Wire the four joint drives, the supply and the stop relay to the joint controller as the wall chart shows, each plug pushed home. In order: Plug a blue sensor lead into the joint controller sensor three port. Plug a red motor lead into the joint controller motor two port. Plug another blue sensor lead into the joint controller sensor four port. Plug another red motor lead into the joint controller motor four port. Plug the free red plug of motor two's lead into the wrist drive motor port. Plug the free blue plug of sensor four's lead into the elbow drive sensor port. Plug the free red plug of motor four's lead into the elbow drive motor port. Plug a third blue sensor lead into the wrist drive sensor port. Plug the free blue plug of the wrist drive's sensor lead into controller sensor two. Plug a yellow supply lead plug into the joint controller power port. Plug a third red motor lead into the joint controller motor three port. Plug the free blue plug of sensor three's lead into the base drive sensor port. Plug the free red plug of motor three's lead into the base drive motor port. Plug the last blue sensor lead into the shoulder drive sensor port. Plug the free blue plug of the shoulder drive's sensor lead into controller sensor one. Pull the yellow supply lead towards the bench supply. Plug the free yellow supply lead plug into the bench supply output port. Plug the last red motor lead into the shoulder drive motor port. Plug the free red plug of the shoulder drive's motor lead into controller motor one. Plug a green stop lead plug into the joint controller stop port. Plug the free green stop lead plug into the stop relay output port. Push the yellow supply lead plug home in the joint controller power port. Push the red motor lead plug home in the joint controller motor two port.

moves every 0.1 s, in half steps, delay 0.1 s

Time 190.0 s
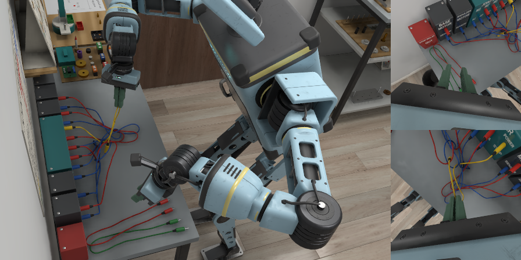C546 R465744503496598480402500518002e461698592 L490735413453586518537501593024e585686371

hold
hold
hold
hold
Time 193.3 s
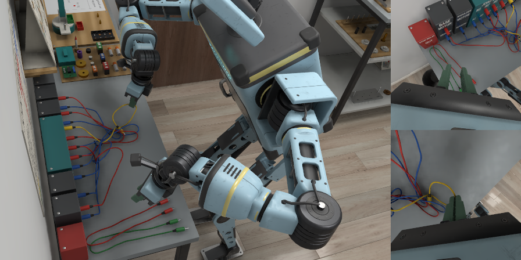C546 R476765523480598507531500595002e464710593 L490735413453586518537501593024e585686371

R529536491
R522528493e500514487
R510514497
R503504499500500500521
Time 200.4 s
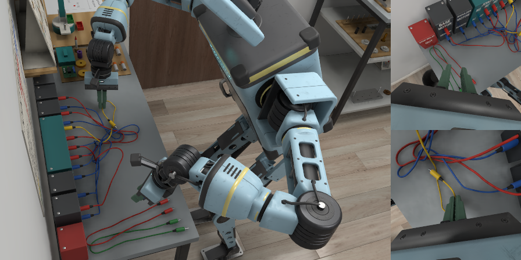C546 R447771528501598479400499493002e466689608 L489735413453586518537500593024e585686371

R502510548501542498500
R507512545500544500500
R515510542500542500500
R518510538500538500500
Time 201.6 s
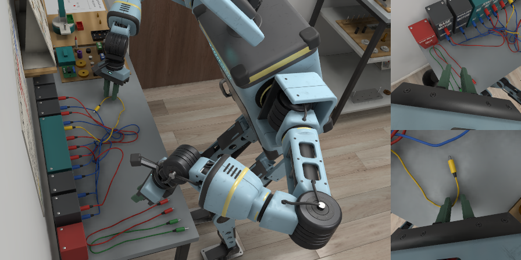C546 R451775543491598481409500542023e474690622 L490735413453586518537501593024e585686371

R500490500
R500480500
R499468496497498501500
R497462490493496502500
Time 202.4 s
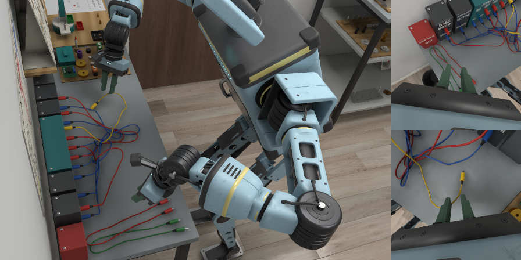C546 R449761537487593465406500533023e478688627 L490735413453586518537501593024e585686371

R491466473476486506500
R492474480483490506500
R496486488490496503500
R499496496496498501500
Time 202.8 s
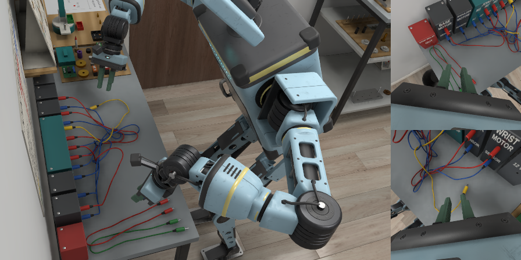C546 R448756533487587452403500526023e480688629 L490735413453586518537501593024e585686371

hold
hold
R500484500500502500500e500486500
R496468499500508500500
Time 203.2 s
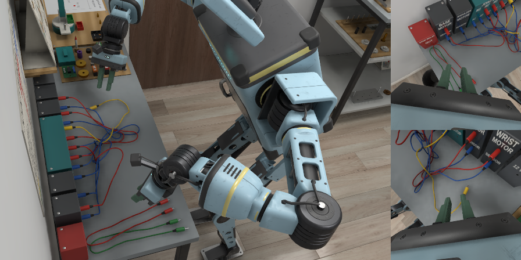C546 R448754532487586451403500526023e481687630 L489735413453586518537500593024e585687371

R482464491500530500500
R467474486501556498500e482502479
R462502482501566498500e471512468
R463534484500568500500e464522457
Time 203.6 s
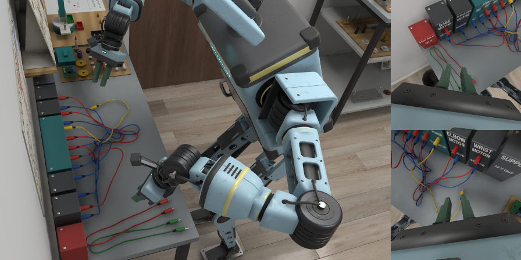C546 R442750530471587459418500558023e477687625 L489735413453586518537501593024e585686371

R474554490500550500500e470530459
R487558495499528502500e481530470
R496554499500512500500e489522483
R500542500500504500500
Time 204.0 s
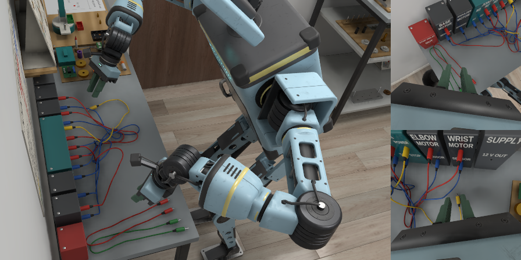C546 R438762528462587468436500577023e472693619 L490735413453586518537501593024e585686371

R500524500
hold
R500500500
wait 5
R499518502
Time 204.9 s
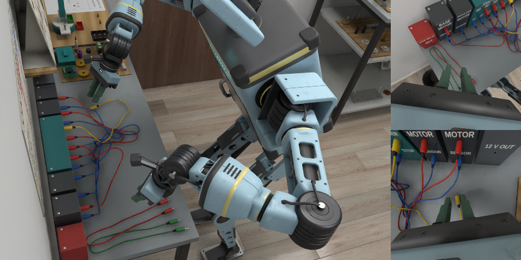C546 R438765528461587469436500577023e472694618 L490735413453586518537501593024e585686371

R499534502
R502542501
R500540500
R500534500
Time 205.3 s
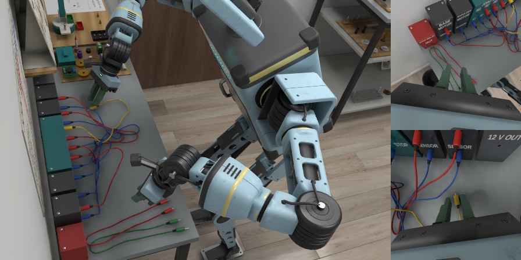C546 R438772528461587469436500577023e472698617 L490735413453586518537501593024e585686371

R503522499
R502512501
hold
R499500502500502500500
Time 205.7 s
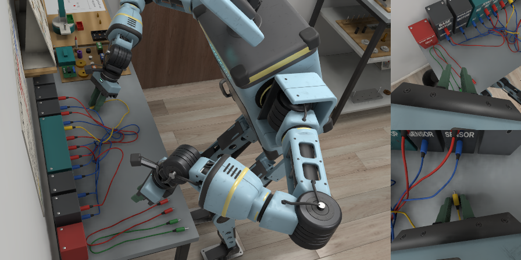C546 R438776528461587468436500577023e472700617 L490735413453586518537501593024e585686371

R499500502500502500477
hold
hold
hold
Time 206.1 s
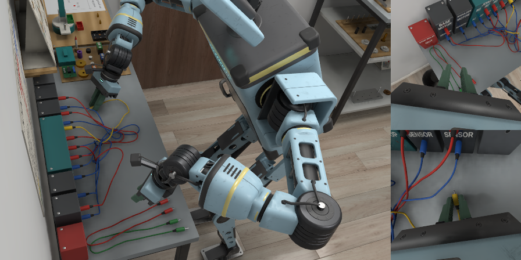C546 R438776528461587469437500578011e472700617 L490735413453586518537501593024e585686371

hold
hold
R498484499
R498464499
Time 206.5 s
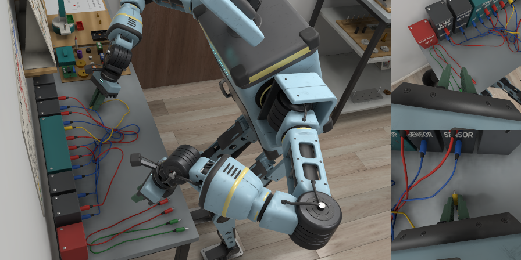C546 R438775528461587469437500578010e472699617 L490735413453586518537501593024e585687371

R501446498e501468509
R501434498500502500500
R498430499
R492432504500504500500
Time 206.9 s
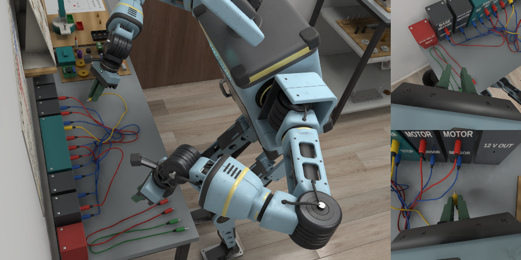C546 R438761528461587469438500578010e472693619 L490735413453586518537501593024e585686371

R466438517500514500500
R437448528500526500500
R416474538498534499500e497484497
R411504540500536500500
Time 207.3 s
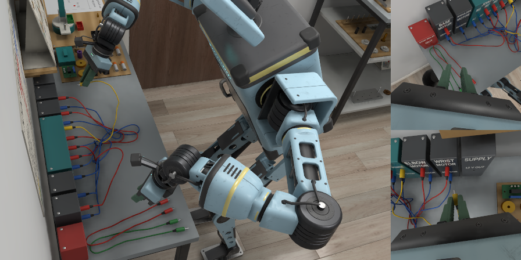C546 R426751534456587476452500588010e473688620 L490735413453586518537501593024e585687371

R433536527500526500500
R462558512499514502500
R484558503499506502500
R494544500
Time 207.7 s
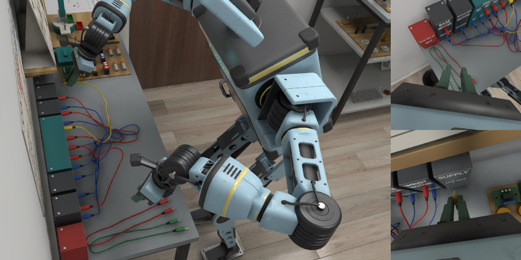C546 R415761538453586482465500594010e471693616 L489735413453586518537501593024e585687371

R498524499
hold
hold
R500500500
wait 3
R491500501504500495500
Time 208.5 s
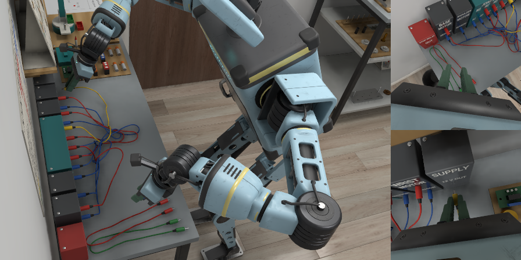C546 R415764538453586482465500594010e470694616 L490735413453586518537501593024e585687371

R484500503505500491500
R480498501503498492500e492488486
R481498499
R486500497
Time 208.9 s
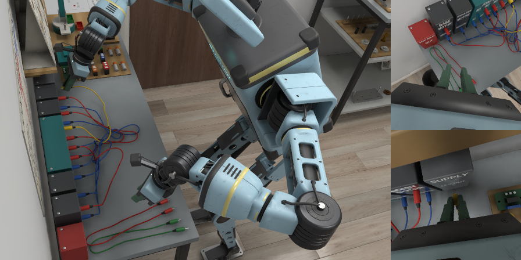C546 R411764538457589484464500593010e469692613 L489735413453586518537501593024e585686371

R489502496
R487500495
R487500495
R485500495
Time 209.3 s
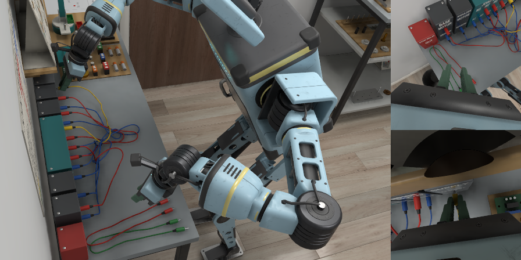C546 R409764537458589484464500593010e468693611 L490735413453586518537501593024e585686371

R481500495
R479498494499500504500
R477498494
R483498494
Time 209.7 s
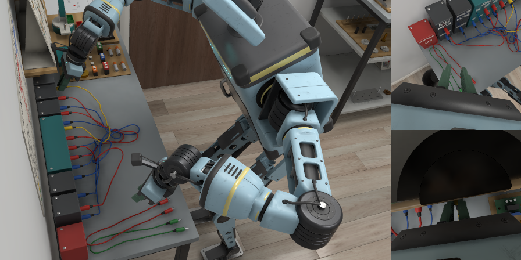C546 R408764536458589484464500593010e467693610 L490735413453586518537501593024e585686371

hold
hold
R494500500499500504500
R504500501
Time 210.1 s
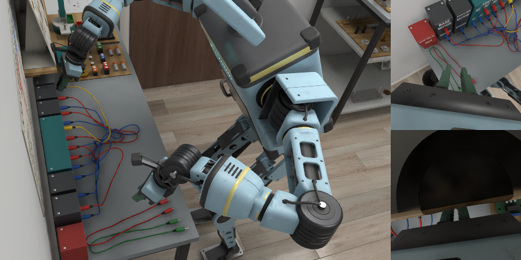C546 R408764536458590484464500593010e467693610 L490735413453586518537501593024e585686371

R506500502
hold
hold
R504500501501500498500
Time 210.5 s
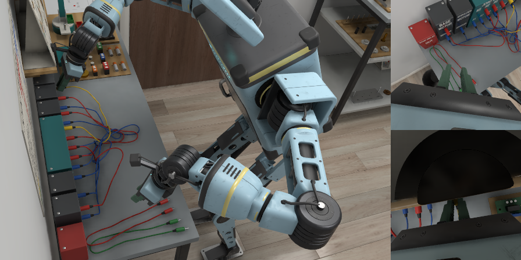C546 R408764536457589483464500593010e467693611 L489735413453586518537500593024e585686371

hold
hold
R504500501501500498512
R502500501
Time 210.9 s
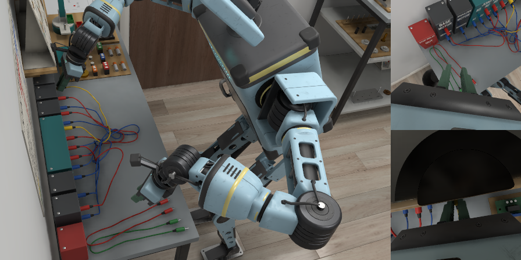C546 R408764536457589484464500593013e468693611 L489735413453586518537500593024e585686371

hold
hold
hold
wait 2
R511480504 L507510509500524500500
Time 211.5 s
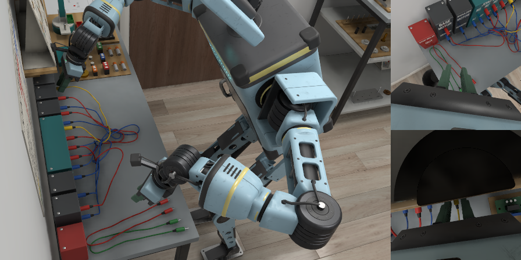C546 R408764537458589484464500593022e467693611 L490735413453586518537501593024e585686371

R523460508 L516518521501550498500
R532446512e515472529 L523524530503568499500
R538440514500498500500e518470532 L526528535502580501500
R550438514499484502500e529474544 L527532536500586500500e465506502
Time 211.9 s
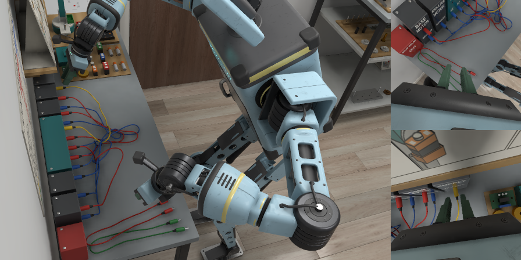C546 R415753539457589483463500593022e471688617 L494740419467586538576500565024e584688371

R567434509499464502500 L529532538500594500500e454506503
R583438505499442504500 L530532541502596501500e440508506
R596446501496422505500 L532534541501596498500
R587458500497424503500 L532534539500596500500
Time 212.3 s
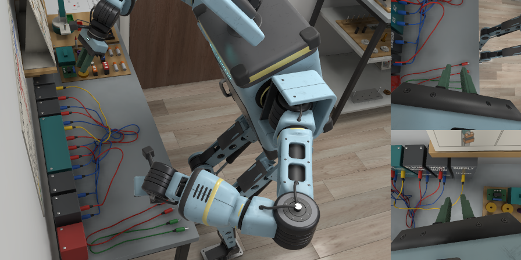C546 R432740540465587466429499571022e481684630 L501748427500586550600500499024e571690372

R566466499497440503500 L531534539500598500500
R539480499497464501500 L525544530500596500500e416516525
R515492499498484499500 L519554524500592500500e416516531
L513554516500576500500e431520530
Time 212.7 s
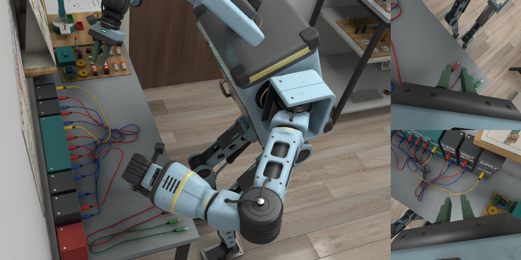C546 R442734540476586456411499546022e487685636 L506758435533586538574501432024e553694377

L507546505500554500500
L504530499498530499500
L500512500498512499500
L500502500500502500500
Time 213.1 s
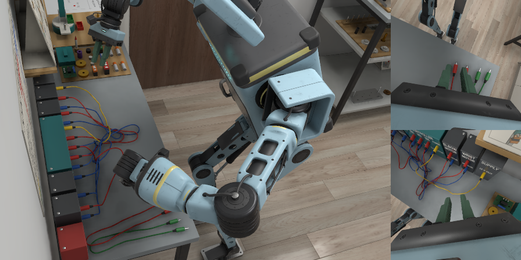C546 R442735540477586455411500546022e487684636 L507764435543586527553500415024e547698381

L500500500
hold
hold
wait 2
L504516501
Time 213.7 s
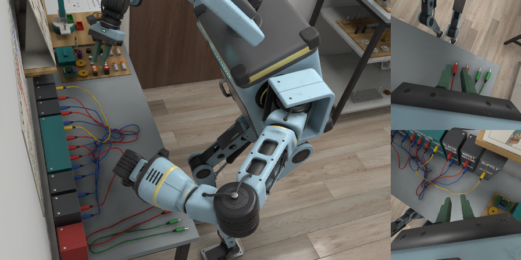C546 R442735540477586455411500546022e487684636 L507764435542586527553501415024e547698381

L508532503
L508540503
L503540499
L503534499
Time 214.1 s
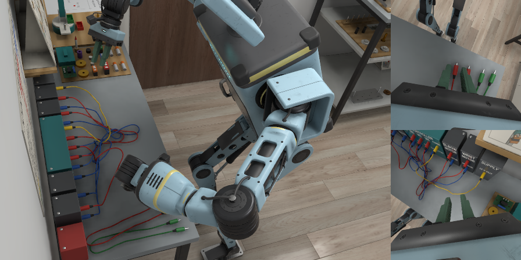C546 R442735540477586455411500546022e487684636 L509772436542586527553501415024e547702381

L500522500497500501500
L500512500
hold
L500500500500500500477
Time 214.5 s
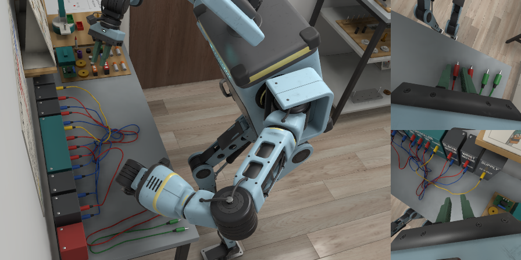C546 R442735540477586455411500546022e487684636 L509775436542587526553500415024e546703382

hold
hold
hold
hold
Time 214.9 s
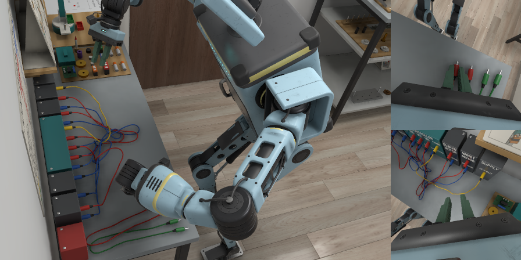C546 R442735540477586455411500546022e487684636 L509775436542587526553500415011e546703382

hold
L500482500500484500500e512488491
L500460500500468500500e528476481
L496440501502450501500e543472475
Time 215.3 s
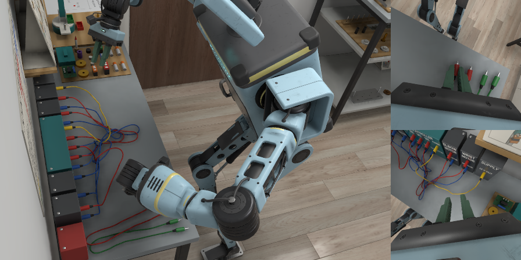C546 R442735540477586455411500546022e487685636 L509771436539587531563500422011e549700380

L489430502502436501500e555470473
L471438502500422500500e553476477
L452454504500412500500e542482483
L439466503500408500500e535484487
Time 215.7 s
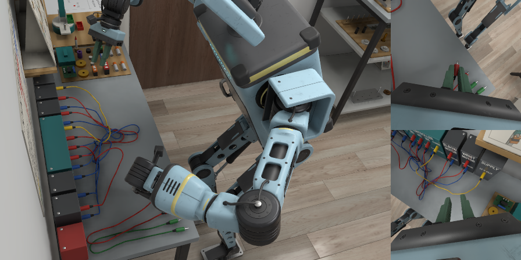C546 R442735540477586455411500546022e487684636 L502758436516587547595500469011e560695375

L435472502499408502500e527486491
L437478503499410502500e519490494
L438480501499414502500e507488498
L442484500500420500500e498484499
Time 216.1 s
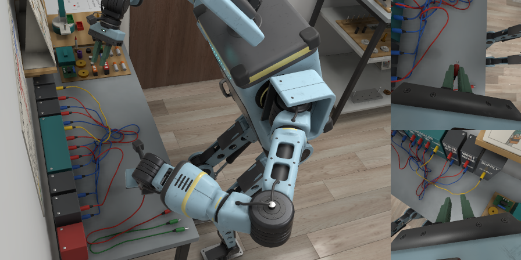C546 R442734540477586455411500546022e487684636 L488752437482587547593500536011e564692373

L447488500500426500500
L449492500499428502500
L451492501499428502500
L452496502500430500500e465526513
